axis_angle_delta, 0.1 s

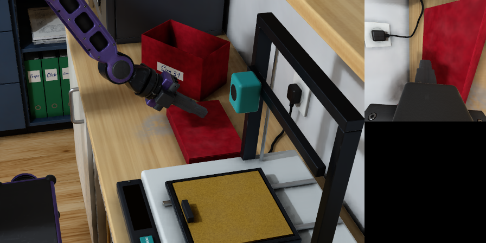R 659 -107 76, 82 -4 -57, -57 3 -82, 0. Camera 285 -1220 880, 23 78 -58, 97 -26 4

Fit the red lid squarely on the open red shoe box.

position: 0.0 -0.1 -2.3
